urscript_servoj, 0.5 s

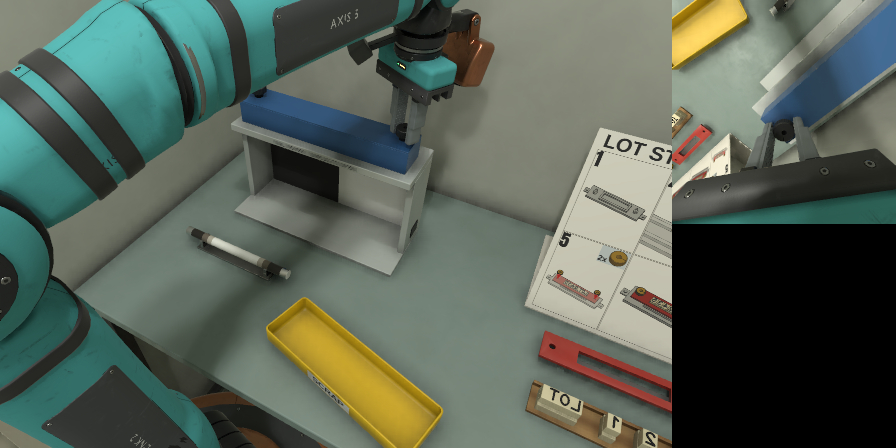R joints 21 -13 103 1 90 16, 487 -160 250, 0 1 -100, 61 79 1, 27. Camera -112 -262 627, 68 24 -69, 34 -94 2
servoj([0.3653, -0.2338, 1.8030, 0.0132, 1.5766, 0.2877])
rq_move(193)

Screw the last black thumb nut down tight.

servoj([0.3605, -0.2337, 1.8033, 0.0073, 1.5733, 1.1961])
rq_move(202)
